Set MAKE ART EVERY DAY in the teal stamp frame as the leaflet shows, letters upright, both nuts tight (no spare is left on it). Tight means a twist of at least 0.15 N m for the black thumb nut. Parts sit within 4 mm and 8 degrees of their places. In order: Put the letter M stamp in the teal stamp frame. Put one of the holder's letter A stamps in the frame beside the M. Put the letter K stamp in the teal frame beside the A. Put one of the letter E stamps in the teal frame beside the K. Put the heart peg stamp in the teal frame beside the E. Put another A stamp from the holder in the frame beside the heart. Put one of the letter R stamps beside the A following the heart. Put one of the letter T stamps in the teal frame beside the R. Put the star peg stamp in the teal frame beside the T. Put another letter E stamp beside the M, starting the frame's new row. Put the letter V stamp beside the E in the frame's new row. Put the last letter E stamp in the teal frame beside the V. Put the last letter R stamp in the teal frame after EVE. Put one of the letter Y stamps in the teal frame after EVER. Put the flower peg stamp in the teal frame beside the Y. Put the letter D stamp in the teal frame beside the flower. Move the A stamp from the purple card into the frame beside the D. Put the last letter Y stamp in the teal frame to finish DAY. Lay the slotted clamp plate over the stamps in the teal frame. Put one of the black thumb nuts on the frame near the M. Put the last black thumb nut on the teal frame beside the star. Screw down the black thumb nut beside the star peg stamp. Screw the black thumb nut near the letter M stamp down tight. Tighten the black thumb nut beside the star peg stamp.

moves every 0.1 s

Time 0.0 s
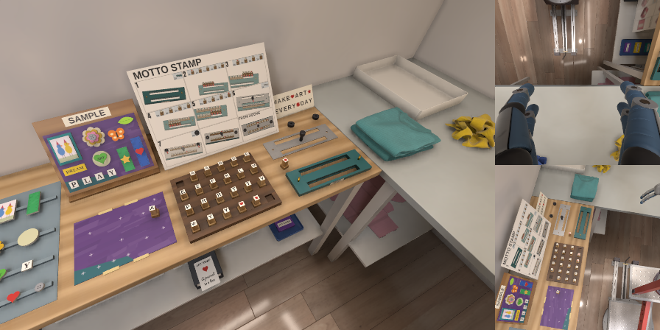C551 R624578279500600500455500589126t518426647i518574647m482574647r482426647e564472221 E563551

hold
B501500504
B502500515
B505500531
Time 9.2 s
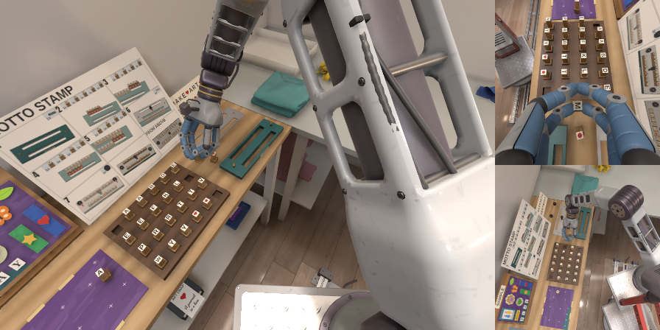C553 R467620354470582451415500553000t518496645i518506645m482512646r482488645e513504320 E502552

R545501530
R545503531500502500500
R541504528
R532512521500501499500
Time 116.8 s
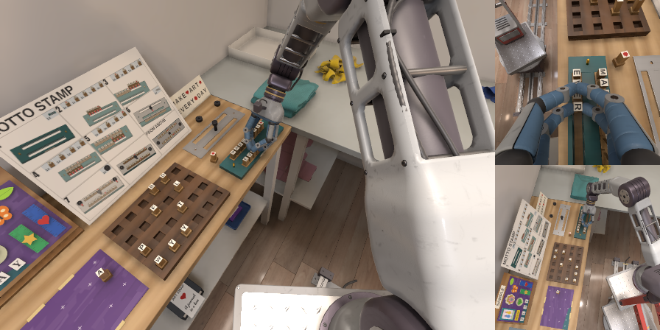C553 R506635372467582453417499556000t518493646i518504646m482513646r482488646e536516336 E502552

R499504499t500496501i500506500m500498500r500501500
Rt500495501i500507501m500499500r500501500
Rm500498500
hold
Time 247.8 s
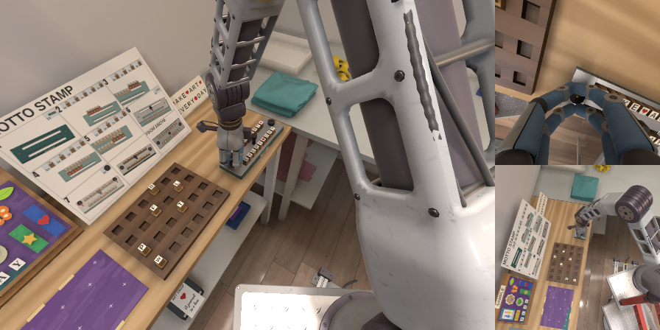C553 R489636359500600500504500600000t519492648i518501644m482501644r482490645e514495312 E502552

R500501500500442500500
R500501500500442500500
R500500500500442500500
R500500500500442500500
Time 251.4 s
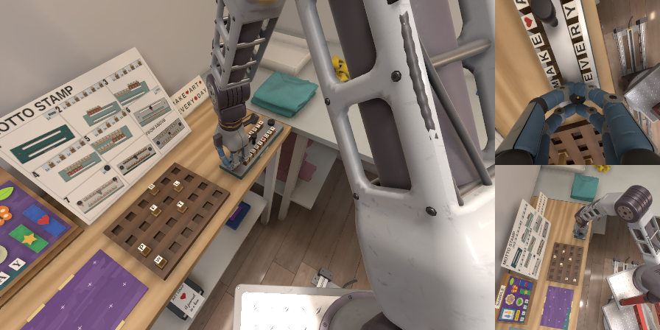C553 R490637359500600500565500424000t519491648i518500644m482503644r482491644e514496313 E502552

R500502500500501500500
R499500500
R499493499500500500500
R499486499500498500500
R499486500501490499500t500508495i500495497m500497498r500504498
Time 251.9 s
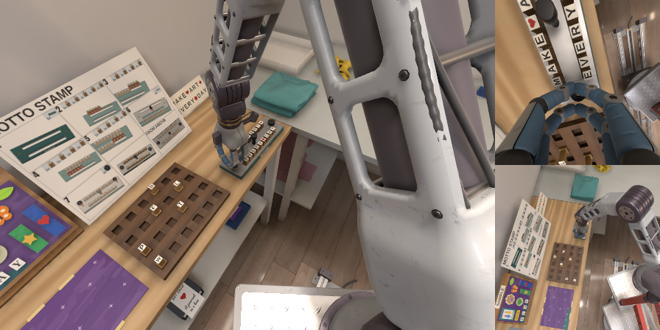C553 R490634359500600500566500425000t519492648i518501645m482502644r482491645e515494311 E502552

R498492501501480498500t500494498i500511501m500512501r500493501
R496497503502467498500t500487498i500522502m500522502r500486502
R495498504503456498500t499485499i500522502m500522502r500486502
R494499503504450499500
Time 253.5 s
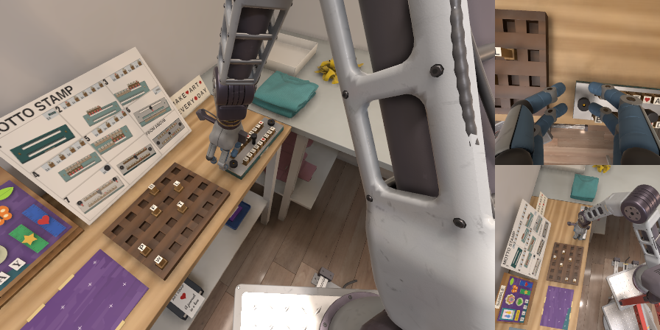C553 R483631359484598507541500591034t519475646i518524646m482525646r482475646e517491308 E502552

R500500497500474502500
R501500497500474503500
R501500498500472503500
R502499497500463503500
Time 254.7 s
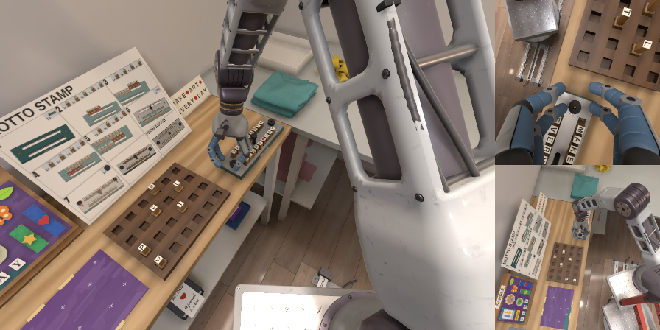C553 R487631354496594467401500513034t519475646i518524646m482525646r482475646e516500318 E502552

R505499501495448499500
R504500502496448498500
R504500504496448498500
R504500504496448497500
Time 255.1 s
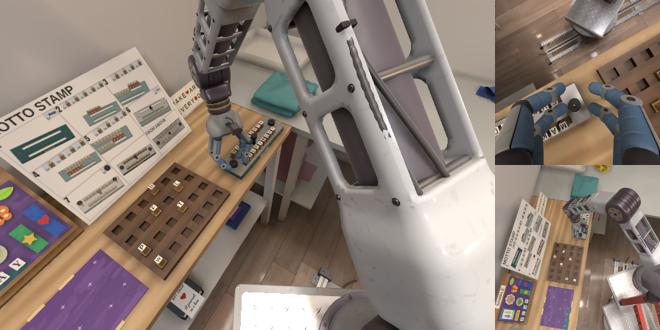C553 R491631355523592468419500441034t519475646i518525646m482525646r482475646e508505318 E502552

R504500505497448496500
R502500504498447495500
R501499504499447495500
R500499504500448495500
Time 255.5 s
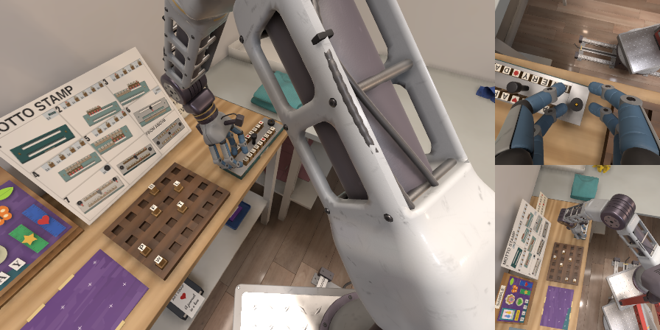C553 R493630358545589492482500402034t519475646i518525646m482525646r482475646e501504313 E502552

R500500504501448496500
R499500503502448496500
R499499502502448496500
R498499502503451496500
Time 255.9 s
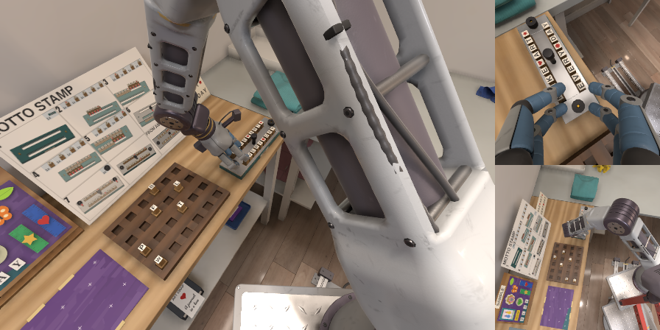C553 R492630361543586528554500416034t519475646i518525646m482525646r482475646e499497304 E502552

R498499502503455497500
R498500501503459498500
R499500500503463499500
R499502500503471499500
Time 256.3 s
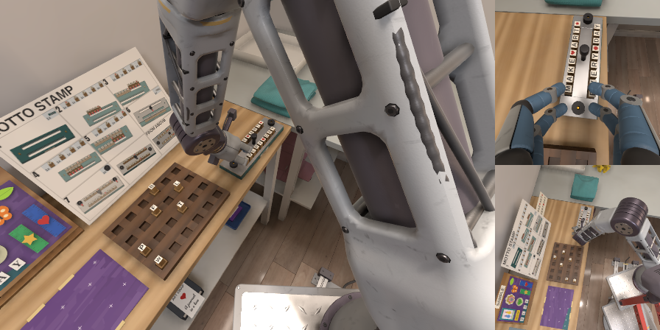C553 R491630362521583552592500462034t519475646i518525646m482525646r482475646e503492300 E502552

R499505500502481500500
R499506500501490500500
hold
R500501500500499500500
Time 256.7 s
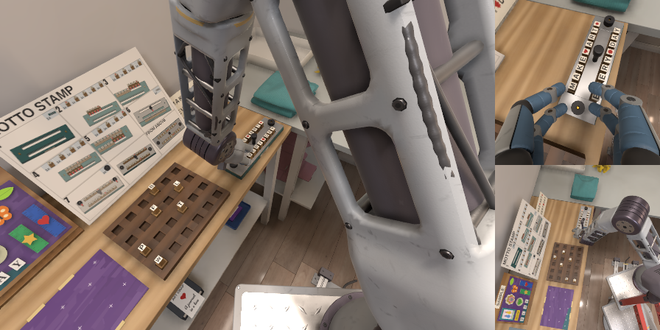C553 R490632362512582556598500479034t519475646i518525646m482525646r482475646e504492301 E502552

hold
hold
R500503501500494500500
R499507501500488500500
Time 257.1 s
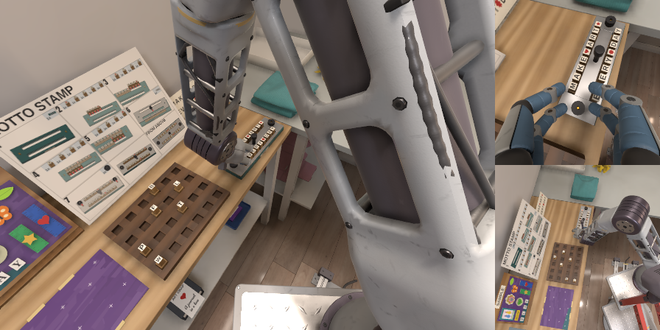C553 R490632362510582556598500483034t519475646i518525646m482525646r482475646e504492301 E502552

R499510501500487500500
R499510500500491500500
R500508501500495500500
R500506501
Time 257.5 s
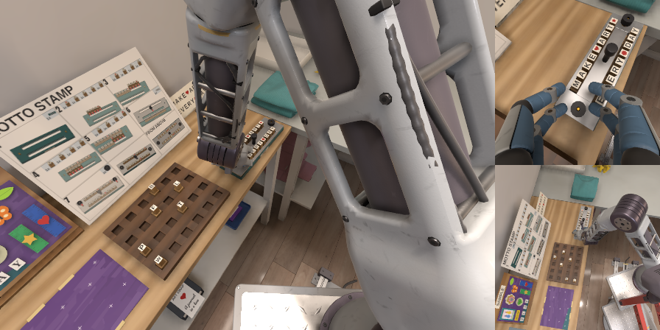C553 R490636362502582557600500496034t519475646i518525646m482525646r482475646e504494304 E502552

hold
R500502500
hold
Rm500499501r500499501
hold
R500501499
R500501499t500501500i500499500m500499500r500501500
Rt500504500i500496500m500495500r500504500
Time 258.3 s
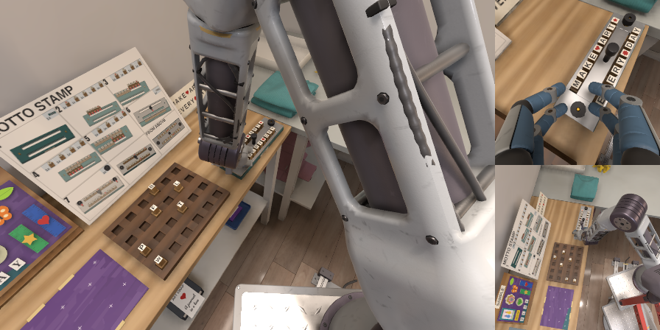C553 R490636362502582557600500497034t519475646i518524646m482525647r482475647e504494305 E502552

R501502499m500494500r500505500
R501503499t500504500i500496500r500505500
Rt500504500i500496500m500495500r500505500
Rt500504500i500496500m500494500r500505500
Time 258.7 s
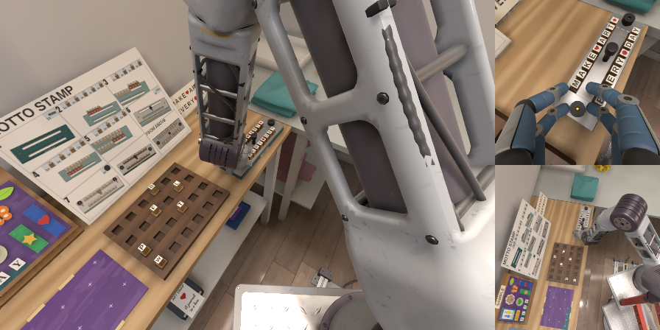C553 R490636362502582557600500497024t519480646i518520646m482522647r482479647e504494305 E502552

Rt500504500i500496500r500505500
Rt500504501i500496501m500497500r500501500
Rt500504500i500496500m500499499
Rt500505500i500495500r500500499
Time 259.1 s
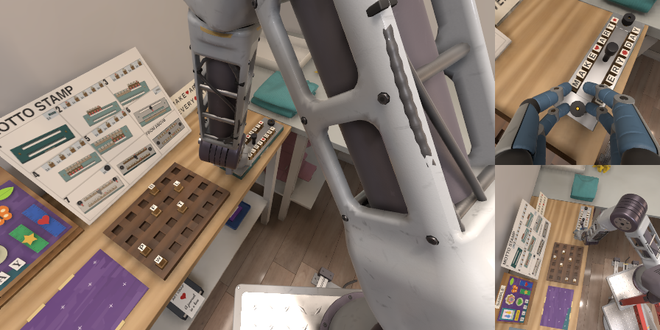C553 R490636362502582557600500497015t519485647i518516647m482520647r482480647e504494305 E502552

Rt500506500i500495500
Ri500495500
R500502499t500505500i500495500m500500501r500499500
Rt500505500i500495500
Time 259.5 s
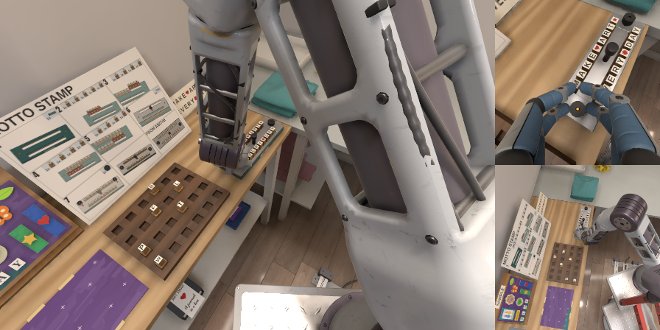C553 R490636362502582557600500497003t519491647i518510647m482520646r482480646e504494305 E502552

Rt500505500i500495500
Rt500502499i500497499m500497499r500502500
Rt500508495i500487493m500486495r500514496
Rt500516490i500475485m500474488r500526489
Rt500522486i500468478m500466482r500534483
Ri500469479
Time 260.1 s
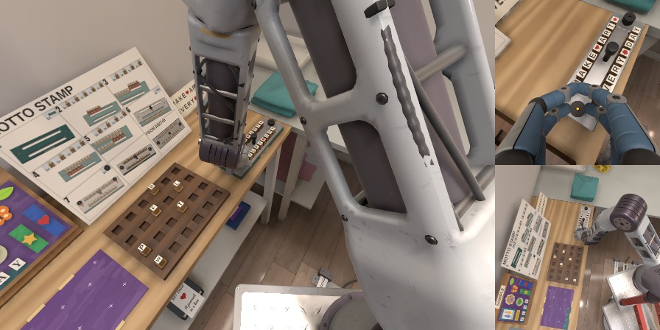C553 R490637362502582557600500497000t519496645i518506645m482518646r482482645e504495305 E502552

R500502500500502500500
R500501500500511500500i500470480
R500501500500520500500
R501501499500525500500
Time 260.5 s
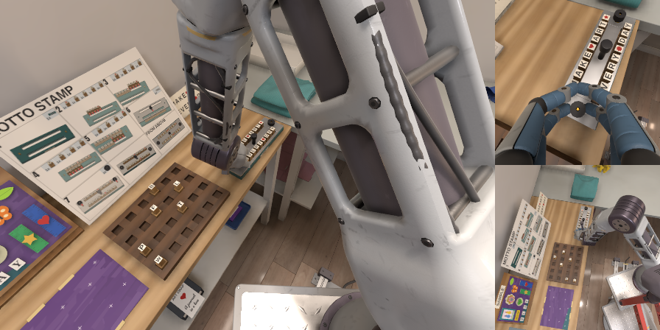C553 R490637362510582557598500483000t519496645i518506645m482518645r482483645e502495304 E502552

R501501499500524500500r500531484
R500501498500516500500
R500501499m500468483
hold
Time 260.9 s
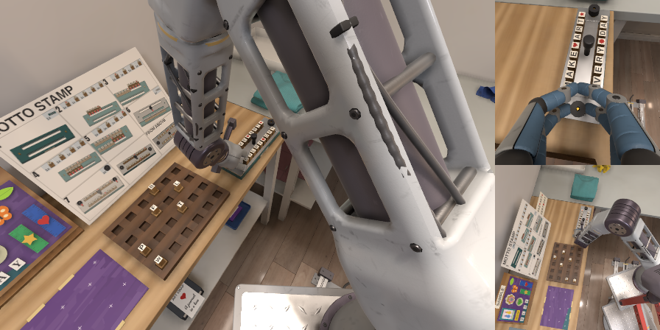C553 R491637362523582553592500461000t519496645i518506645m482517645r482483645e499497303 E502552

hold
hold
hold
hold
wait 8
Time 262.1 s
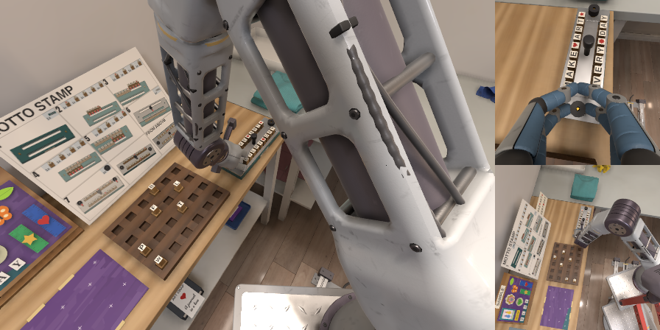C553 R491637362523582553592500461000t519496645i518506645m482517645r482483645e499497303 E502552

R500501500500511501500
R501500500500521501500
R501500499500526500500
R500500499500525500500
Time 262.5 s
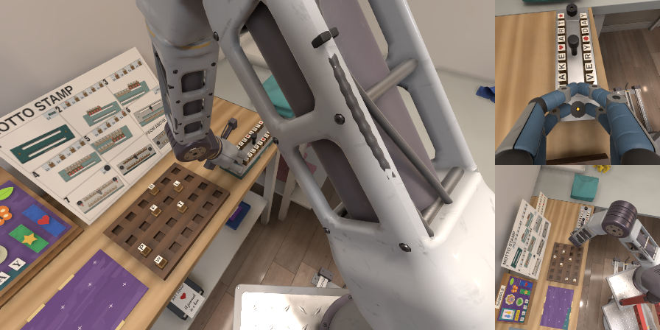C553 R492637361536582545578500437000t519496645i518506645m482517646r482484645e496499304 E502552

R500500499500516500500
hold
hold
R500500499500501500500
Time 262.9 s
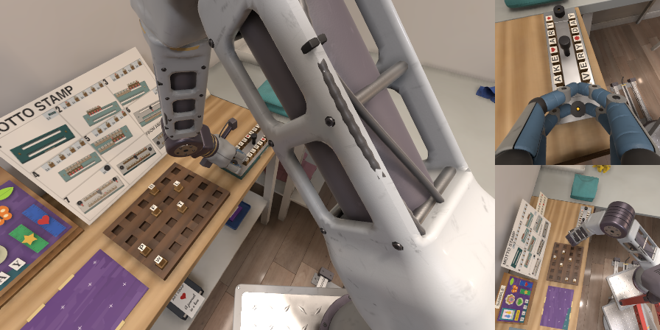C553 R492637361540582541572500430000t519496645i518506645m482517646r482484645e495501304 E502552

hold
Rr500530485
hold
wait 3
R500500499500511500500
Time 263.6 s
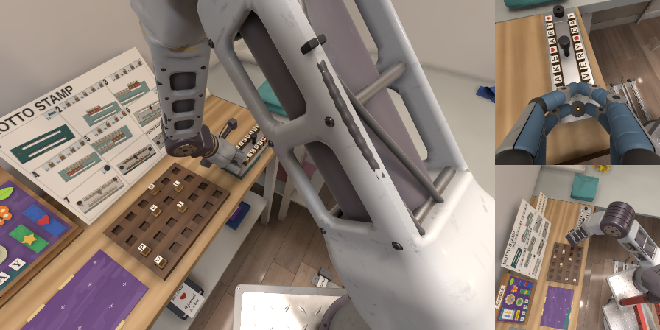C553 R492637361540582541572500430000t519496645i518506645m482517646r482484645e495501304 E502552

R500500499500521500500
R500501499500526500500
R500501499500525501500
R499501499500516501500
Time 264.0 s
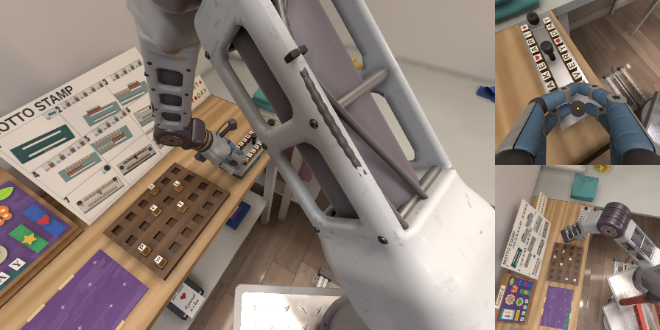C553 R493637360551582527546500411000t519496645i518506645m482517646r482483645e493504307 E502552

hold
hold
R500501500500501500500
hold
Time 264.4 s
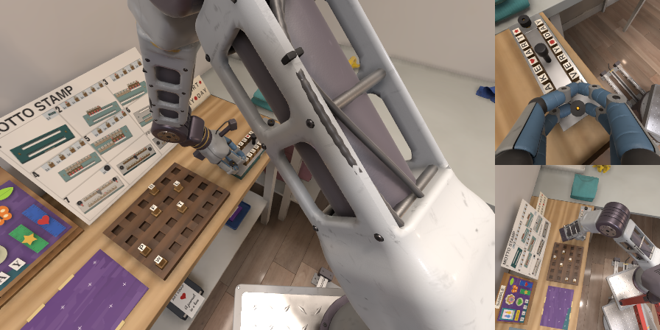C553 R493637360552582524542500409000t519496645i518506645m482517646r482483645e493505308 E502552

hold
hold
hold
hold
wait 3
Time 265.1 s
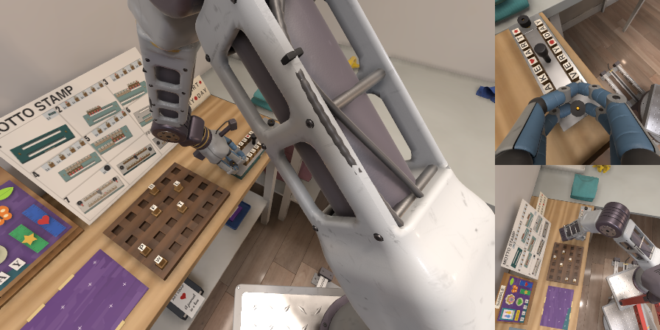C553 R493637360552582524541500409000t519496645i518506645m482517646r482483645e493505308 E502552

hold
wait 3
Rt500519488i500471481m500469483r500529485
Rt500508494i500484490m500479491r500519492
Rt500490500i500506499m500497498r500502499
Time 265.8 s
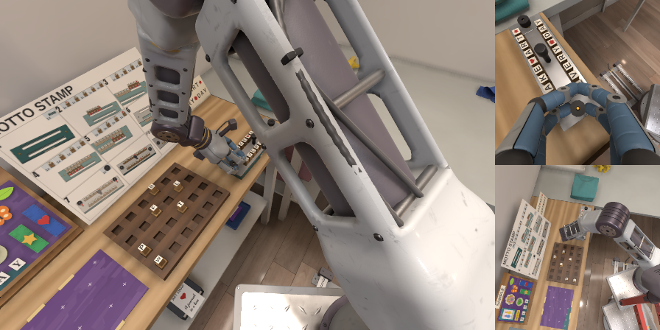C553 R493637360552582524541500409000t519494645i518505645m482517646r482483645e493505308 E502552

Rt500482502i500519502m500507501r500492502
Rt500482502i500520502m500508501r500491502
Rm500509501r500491502
R500501501m500508501r500492501
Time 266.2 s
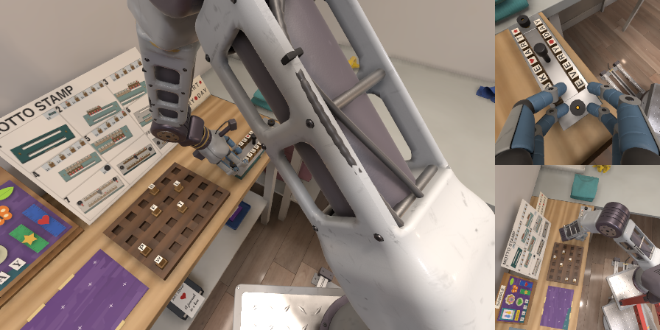C553 R492637360552582523541500409032t519476646i518524646m482523646r482477646e493505308 E502552

R500501501m500507501r500493501
R501498501r500494501
R502488500m500504501
R502477501500500500500m500500501r500499501
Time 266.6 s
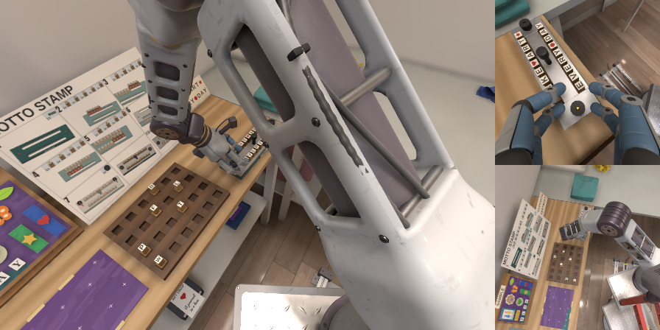C553 R493633360552582523541500409034t519475646i518525646m482529647r482471647e494504307 E502552

R501469503500503500500m500497500r500503500
R503470506500508500500
R508481512500518500500
R514494519500529500500
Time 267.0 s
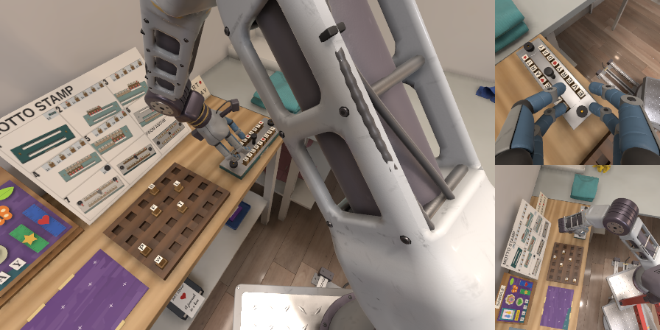C553 R495623363555582514524500403034t519475646i518525646m482526647r482474647e498499306 E502552

R520501528500539499500m500499500r500501500
R524500533500546499500
R526502536500550500500
R526502536500550500500
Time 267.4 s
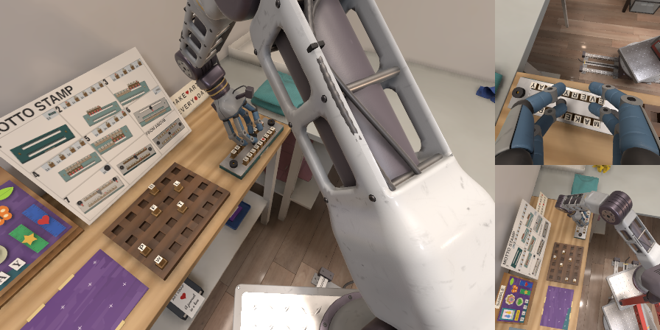C553 R505624376552582476458500409034t519475646i518525646m482525647r482475647e505512323 E502552

R525502537500550500500
R524501536500550500500
R524501535500550500500
R523501534500549500500
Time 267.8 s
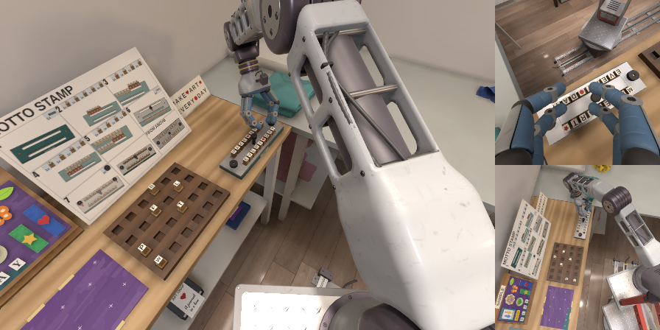C553 R514624390523582447408501460034t519475646i518525646m482525647r482475647e520530339 E502552

R521501534500547500500
R518503531500542501500
R514510523500533501500
R510515515500522500500
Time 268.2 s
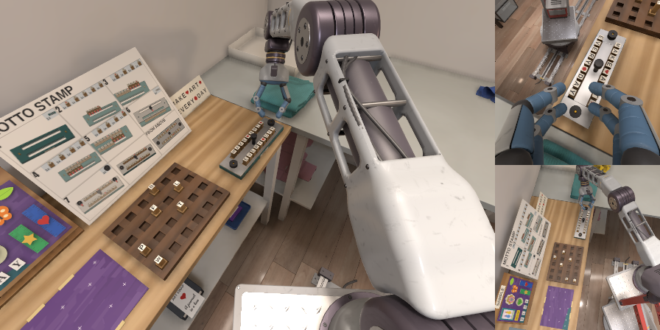C553 R519627401492582443401500514034t519475646i518525646m482525647r482475647e535544348 E502552

R505519507500511500500
R502517503
R500510501
R499503500500500500500
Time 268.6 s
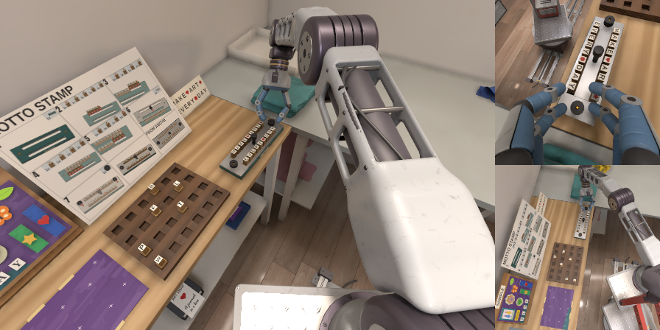C553 R520632402488582444402500520034t519475646i518525646m482525647r482475647e537550349 E502552

hold
R500500500
R501501500500501500500
R501504499500503500500
R501506499500504500500
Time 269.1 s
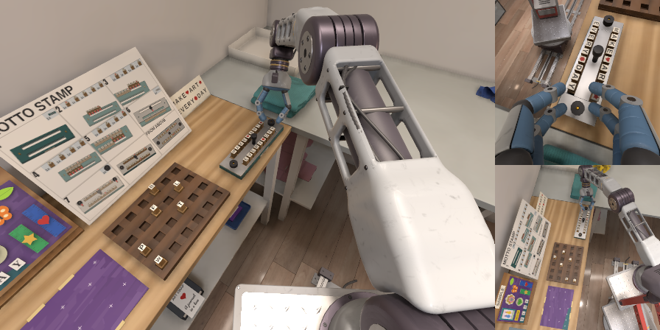C553 R520633402487582444402500522034t519475646i518525646m482525647r482475647e538550349 E502552

R501508500501504500500
R501509499500503500500
R501508499
R501507500
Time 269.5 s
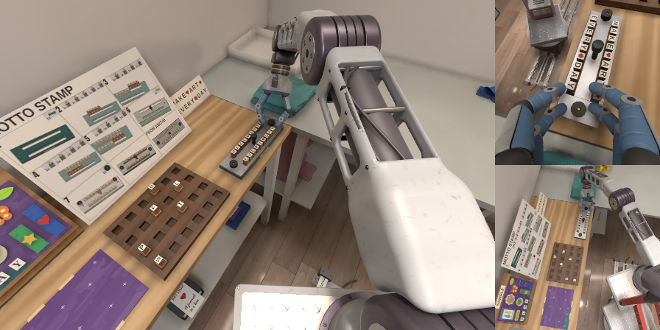C553 R520636402485582444404500526034t519475646i518525646m482525647r482475647e539550349 E502552

hold
hold
R500502501
R500501501t500501500i500499500m500498500r500502500
Rt500505500i500496500m500495500r500505500
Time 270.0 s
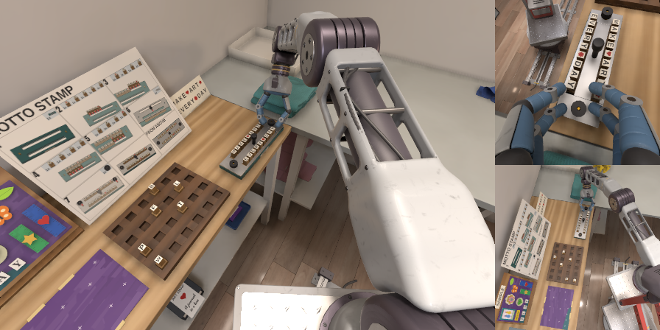C553 R520636402485582444404500526034t519475646i518525646m482525647r482475647e539551350 E502552

R499502500m500495500
Rt500505500i500496500m500495500r500505500
Rt500505500i500496500m500495500r500505500
Rt500505500i500496500m500495500r500505500
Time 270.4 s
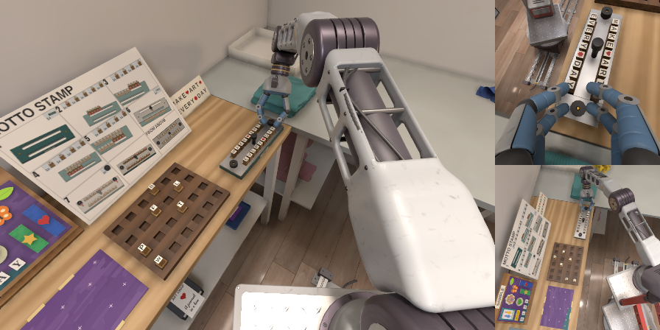C553 R520636402485582444404500526023t519482646i518521646m482520647r482479647e539551350 E502552

Rt500505500i500496500m500495500r500505500
Rt500505500i500496500m500498500r500505500
R501502499500500500500t500505500i500496500m500500499r500500499
Rt500505500i500496500r500500499
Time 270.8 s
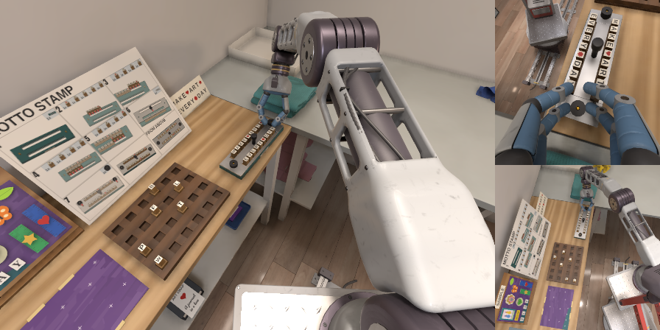C553 R520636402485582445404500526012t519488646i518516646m482520647r482482647e539551350 E502552

Rt500505500i500496500
R500502500t500505500i500496500m500500501
Rt500505500i500496500m500501500
Ri500496500r500499500
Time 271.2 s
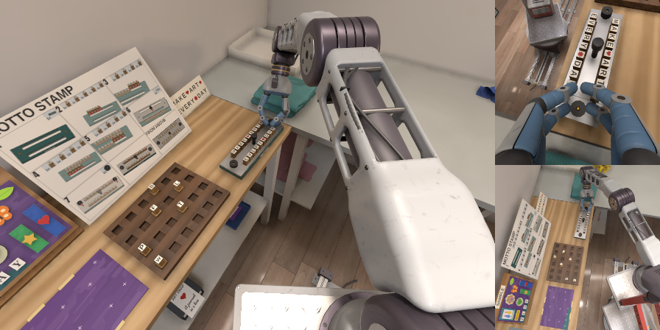C553 R520636402485582445404500526001t519494646i518512646m482520646r482481646e539551350 E502552

Ri500496500m500501500
Ri500496500
Ri500495500m500501501
Ri500495500r500498501
Rt499506497i500491496m500493498r500507498
Rt499515492i500480489m500481493r500519493
R500501500500501500500t500523486i500470480m500469485r500531485
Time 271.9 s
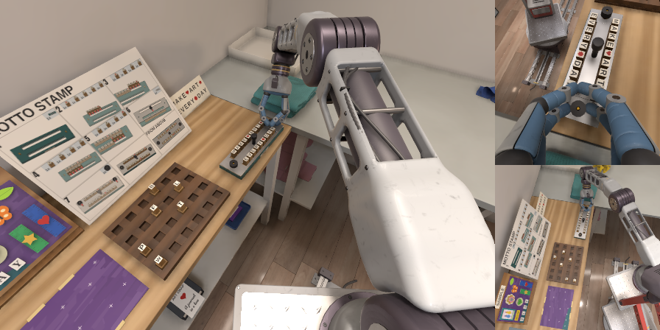C553 R520637402485582445404500526000t518496646i518507647m482519646r482483645e539551350 E502552

R500501500500508500500t500524485i500468478m500468483r500532483
R499501500500516500500
R499501500500520500500m500469484
R499500501500519500500
